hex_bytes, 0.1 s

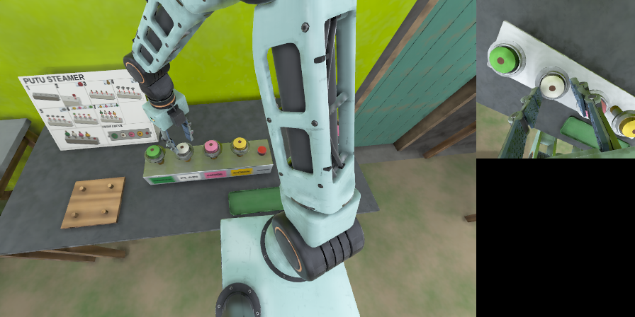R -188 536 373, 0 100 0, 63 0 78, 54. Base. Head -4 60. Camera 1530, 0 87 50, 100 0 0

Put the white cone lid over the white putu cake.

7DE9287D77FA807801A91800800800800800
